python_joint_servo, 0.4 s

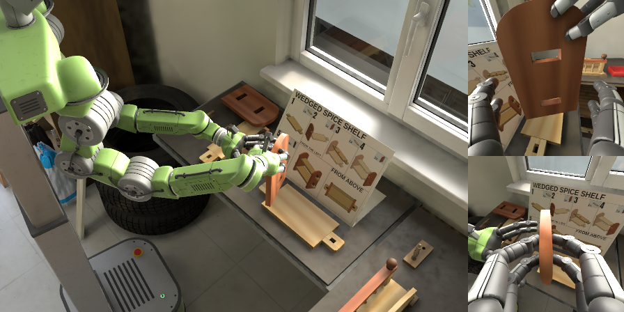R joints 44 -24 78 60 91 -114 64, 531 -354 1117, 69 44 -57, 54 -84 1, 11, tips 18 -14 145, 18 14 145, -18 14 145, -18 -14 145. L joints -37 1 37 49 82 -32 14, 542 -289 1021, 43 -88 -18, -90 -42 -12, 126, tips 18 81 143, 18 -80 143, -18 -80 144, -18 80 143. Torso joints 809. Base. Camera -65 -1138 2201, 34 58 -74, 85 -53 -3
right.servo_j([0.766, -0.416, 1.362, 1.039, 1.582, -1.991, 1.117])
right.gripper.move(0.011)
right.move_thumb(0.018, -0.014, 0.145)
right.move_index(0.018, 0.014, 0.145)
right.move_middle(-0.018, 0.014, 0.145)
right.move_ring(-0.018, -0.014, 0.145)
left.servo_j([-0.641, 0.020, 0.650, 0.850, 1.431, -0.566, 0.251])
left.gripper.move(0.126)
left.move_thumb(0.018, 0.081, 0.143)
left.move_index(0.018, -0.080, 0.143)
left.move_middle(-0.018, -0.080, 0.144)
left.move_ring(-0.018, 0.080, 0.143)
torso.move(0.809)
base.move(0.000, 0.000, 0.000)

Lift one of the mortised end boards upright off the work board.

right.servo_j([0.768, -0.415, 1.361, 1.039, 1.583, -1.991, 1.116])
right.gripper.move(0.000)
right.move_thumb(0.018, 0.009, 0.133)
right.move_index(0.018, -0.020, 0.125)
right.move_middle(-0.018, -0.020, 0.125)
right.move_ring(-0.018, 0.021, 0.125)
left.servo_j([-0.448, -0.018, 0.798, 0.841, 1.292, -1.248, 0.300])
left.move_thumb(0.018, 0.089, 0.138)
left.move_index(0.018, -0.088, 0.138)
left.move_middle(-0.018, -0.088, 0.138)
left.move_ring(-0.018, 0.088, 0.138)
